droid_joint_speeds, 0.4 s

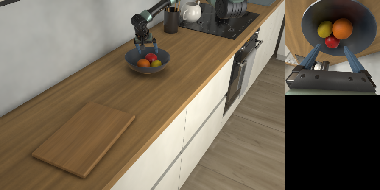R joints 39 93 -116 102 -112 90 -47, 483 -62 112, 11 -51 -85, 91 39 -12, 80. Torso joints 733. Camera -312 1194 845, 46 -69 -56, -83 -55 0

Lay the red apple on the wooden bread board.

[0.00, 0.01, -0.02, -0.02, 0.02, -0.02, -0.01, 0.00, -0.003]
